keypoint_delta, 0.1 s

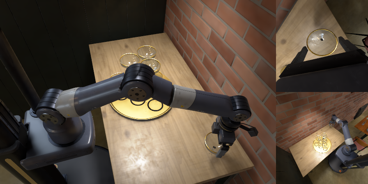R 322 759 411, -1 100 1, -15 0 -99, 110. Base. Camera 888, 0 74 67, 100 1 0

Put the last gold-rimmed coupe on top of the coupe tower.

R500515500499500500499500500 B500500500
